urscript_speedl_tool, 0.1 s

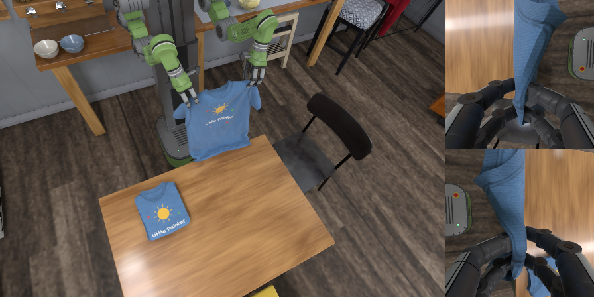R -78 826 696, 34 93 -13, 42 -27 -87, 0, tips 18 -3 146, 18 10 149, -18 7 148, -18 -8 148. L 178 825 819, -11 93 -34, -42 27 87, 0, tips 19 5 147, 18 -10 149, -18 -7 146, -18 4 147. Base. Camera 1205, 6 86 50, 100 -6 0

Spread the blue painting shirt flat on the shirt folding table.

speedl(in_tool([-0.021, -0.013, 0.088, 0.21, -0.01, 0.04]), a=5) # right
rq_move(255) # right
set_thumb([0.000, 0.000, 0.000]) # right
set_index([0.000, 0.000, 0.000]) # right
set_middle([0.000, 0.000, 0.000]) # right
set_ring([0.000, 0.000, 0.000]) # right
speedl(in_tool([-0.019, 0.014, 0.090, -0.24, 0.01, -0.06]), a=5) # left
rq_move(254) # left
set_thumb([0.000, 0.000, 0.000]) # left
set_index([0.000, 0.000, 0.000]) # left
set_middle([0.000, 0.000, 0.000]) # left
set_ring([0.000, 0.000, 0.000]) # left
set_base([0.000, 0.000, 0.00])
